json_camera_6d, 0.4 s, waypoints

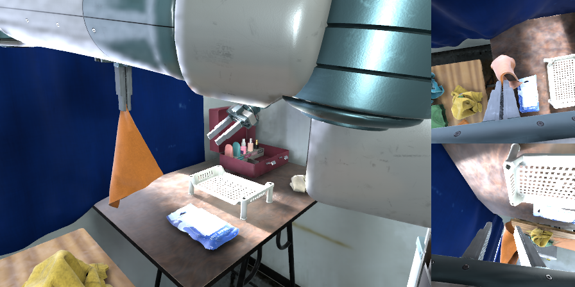R -3 -20 1014, -75 64 -18, 52 39 -76, 50. L -255 -105 729, -7 94 33, 70 -19 69, 3. Base. Camera 461, 1 -96 -27
{"right": {"position": [-0.003, -0.020, 1.014], "rotation": [0.414, 0.668, 0.618, 0.516, 0.387, -0.764], "gripper": 0.050}, "left": {"position": [-0.255, -0.105, 0.729], "rotation": [-0.708, -0.281, 0.648, 0.703, -0.189, 0.686], "gripper": 0.003}, "base": [0.000, 0.000, 0.000]}

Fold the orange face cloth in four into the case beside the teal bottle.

{"right": {"position": [0.026, 0.006, 1.028], "rotation": [0.424, 0.743, 0.518, 0.392, 0.366, -0.844], "gripper": 0.049}, "left": {"position": [-0.255, -0.106, 0.729], "rotation": [-0.707, -0.281, 0.649, 0.704, -0.187, 0.685], "gripper": 0.000}, "base": [0.000, 0.000, 0.000]}
